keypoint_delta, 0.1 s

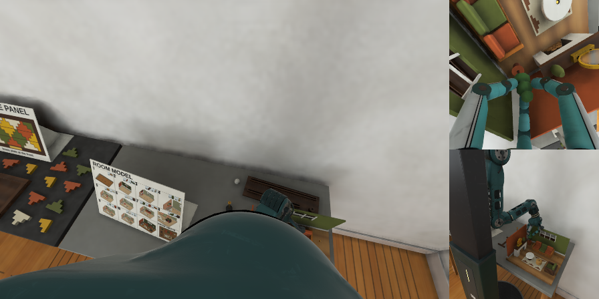R 165 787 185, -19 98 -6, -94 -20 -28, 28, tips 0 -22 152, 20 12 152, -19 11 152. Base. Camera 922, 0 83 55, 100 0 0

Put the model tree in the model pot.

R499478501513503504487497496t500492500i507504500m493504500 B500500500
